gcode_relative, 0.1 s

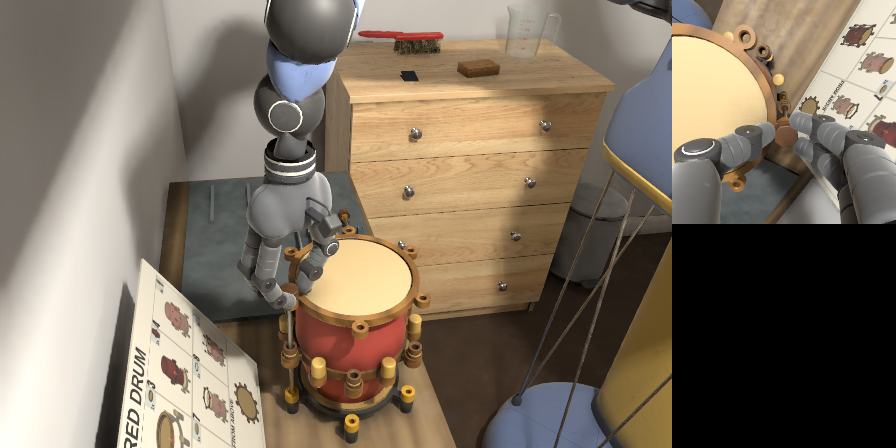R 816 110 273, 1 1 -100, 90 43 1, 16, tips 0 -21 176, 15 15 177, -15 21 178. Base. Camera 889 672 782, -19 -79 -58, -98 21 3

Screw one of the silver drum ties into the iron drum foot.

G91 G1 X0.0 Y0.0 Z0.0 A0.0 B0.0 C0.0 S20.2
M100 (thumb) 0.0 -1.6 0.1
M100 (index) 0.0 1.7 0.1
M100 (middle) 0.0 1.3 0.1
